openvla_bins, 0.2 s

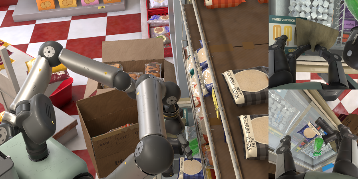R 133 195 1544, 11 78 61, -71 -37 60, 126, tips 0 -75 145, 23 74 147, 0 74 147, -23 74 147. L 134 156 1842, 55 67 50, -5 63 -78, 8, tips 0 13 145, 23 -76 145, 0 -13 145, -23 -104 128. Camera 2109, -11 -78 -61

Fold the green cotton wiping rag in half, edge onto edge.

128 128 128 128 128 128 255 128 128 128 128 128 128 128 128 128 128 128 128 128 128 128 128 128 128 36 128 129 128 128 126 127 128 127 128 128 128 128
